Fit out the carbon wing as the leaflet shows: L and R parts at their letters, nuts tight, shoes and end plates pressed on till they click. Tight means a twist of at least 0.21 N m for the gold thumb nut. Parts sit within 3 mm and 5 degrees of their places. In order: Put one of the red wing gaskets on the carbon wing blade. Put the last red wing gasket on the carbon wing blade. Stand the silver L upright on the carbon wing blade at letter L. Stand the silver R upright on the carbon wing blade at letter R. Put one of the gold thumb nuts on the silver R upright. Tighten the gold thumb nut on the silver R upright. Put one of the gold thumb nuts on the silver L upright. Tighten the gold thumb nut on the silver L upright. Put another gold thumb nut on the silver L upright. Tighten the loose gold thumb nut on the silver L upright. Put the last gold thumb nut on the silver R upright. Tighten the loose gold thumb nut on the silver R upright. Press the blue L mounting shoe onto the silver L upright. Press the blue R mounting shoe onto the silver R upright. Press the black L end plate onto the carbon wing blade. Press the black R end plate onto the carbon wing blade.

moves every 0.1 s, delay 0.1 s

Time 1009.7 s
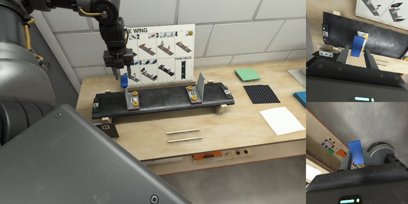C552 R666640251501600500465501406031e649552196 L467611373501600501599499513046e411526357 E536552

R500448500e498456498 L526486491
R501448500e495454499 L527486492
R501449500e494458501 L518491494
R500450499e492460500 L506496497
R498456500e493468500
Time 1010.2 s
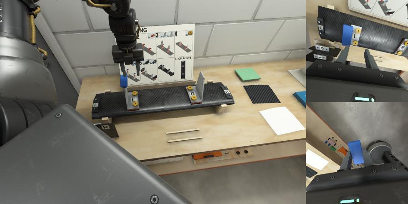C552 R666615251500600500465500406031e646530195 L476606369500600500599500513046e419519358 E536552

R498468500e495480500
R500483501e497489501 L500500500
R502494500e499496501
hold
hold
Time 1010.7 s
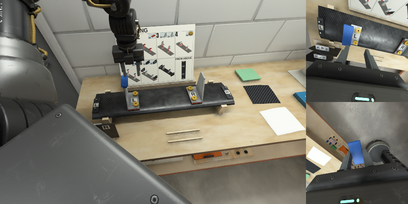C552 R666606251500600500465500406031e645525195 L477606369500600500599500513046e419519358 E536552

R499500500
hold
hold
L500500501
R500501501
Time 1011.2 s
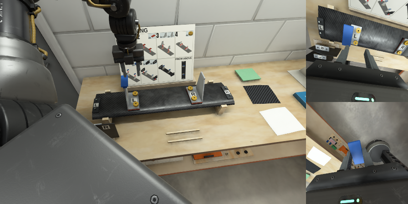C552 R666606251500600500465500406031e646525195 L477606369500600500599500513046e419519358 E536552

L499500500
hold
hold
hold
E496500
E476500
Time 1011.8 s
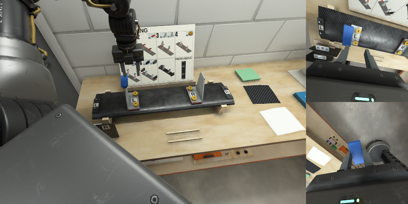C552 R666606251500600500465500406031e646525196 L476606369500600500599500513046e419519358 E536552

E445500
E410500
E382500
E368500
E369500
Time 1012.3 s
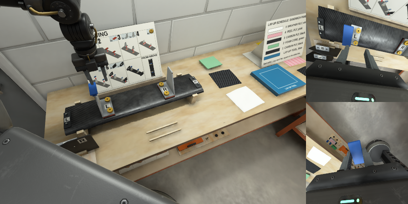C552 R646606312500600500503500400031e648525253 L426606351500600500587500549046e377519319 E514552

E386500
E417500
hold
hold
hold
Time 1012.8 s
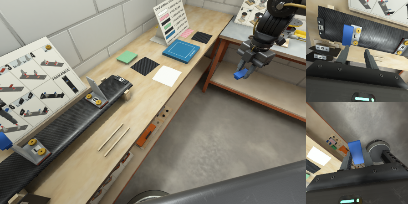C552 R590606373500600500550500413031e620525321 L378606302500600500553500585046e350519251 E486552

hold
hold
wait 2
B500500501
B500500507
B500500516
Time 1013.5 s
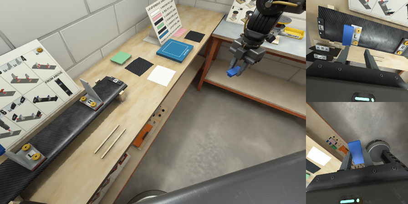C552 R588607374500600500551500414031e619525323 L377606300500600500552500585046e350519248 E485552

B500500526
R498499500 L498500499 B500500535
B500500545
R498499500 B500500552
L499500499 B500500560
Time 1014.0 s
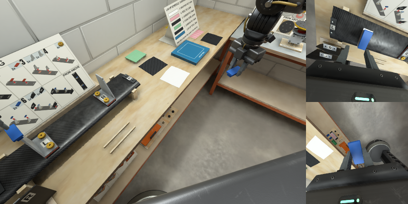C552 R588606374500600500551500414031e619525323 L377606300500600500552500585046e350519248 E485552

B500500565
R499499500 B500500572
R499499500 B500500575
L500500499 B500500580
B500500581
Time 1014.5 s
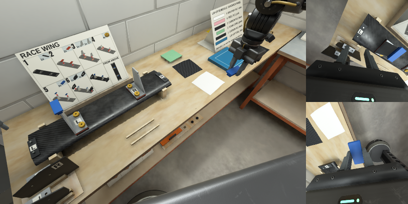C552 R588606374500600500551500414031e618525323 L377606300500600500552500585046e350519248 E485552

L500500499 B500500584
B500500584
B500500582
B500500580
B500500576
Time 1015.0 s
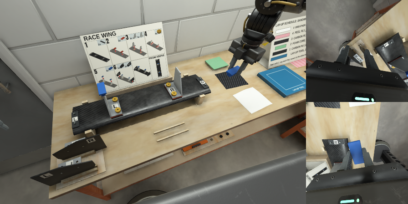C552 R588606374500600500551500414031e619525323 L377606300500600500552500585046e350520248 E485552

B500500572
B500500567
B500500560
B500500553
B500500545
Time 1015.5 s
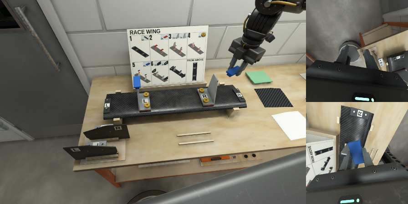C552 R588606374500600500551500414031e619525323 L377606300500600500552500585046e350520248 E485552

B500500536
R502500499 L502499501 B500500527
B500500518
B500500509
R502500500 L501500501
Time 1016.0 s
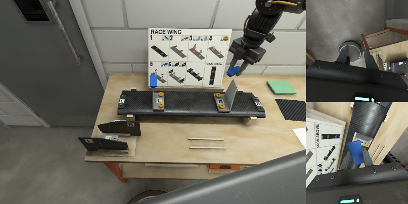C552 R588606374500600500551500414031e619525323 L377606300500600500552500585046e350519248 E485552

hold
hold
R500500499
hold
hold
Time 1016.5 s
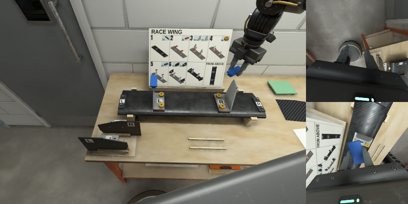C552 R589606374500600500551500414031e619525323 L377606300500600500552500585046e350519249 E485552

hold
R499501497500492500500e499495499
R497503494500483500500e500492497
R495504491500474500500e501493496
R493505488500468500500
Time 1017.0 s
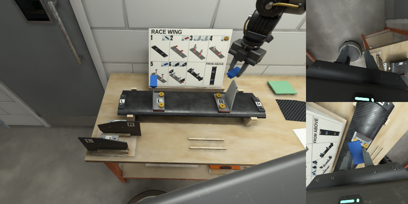C552 R588607372500600500567500426031e619523322 L377606300500600500552500585046e350519249 E485552

R493506487500464500500
R494506487500463501500
R494506487499464501500
R494506488499466500500
R495505490500472500500
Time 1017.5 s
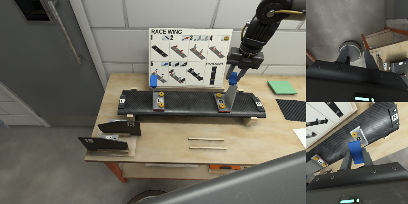C552 R584610366500600500598500478031e621523320 L377606300500600500552500585046e350519249 E485552

R496503493500480500500
R498501496500490500500
R499500499500496500500
hold
R500500500
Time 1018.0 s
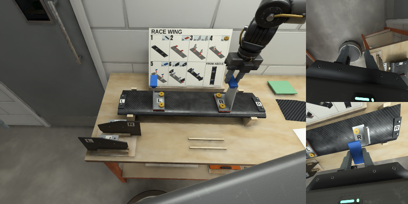C552 R583611364500600500600500497031e621523320 L377606300500600500552500585046e350519249 E485552

hold
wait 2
R509503505
R518505510
R526508514
R527509515
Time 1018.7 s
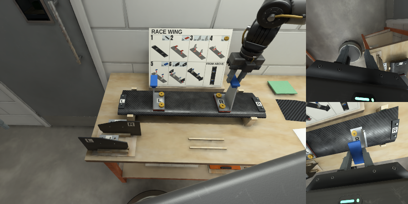C552 R589613367500600500600500497031e623525320 L377606300500600500552500585046e350519249 E485552

R521510512500501500500
R512509506
R504505502500500499500
hold
hold
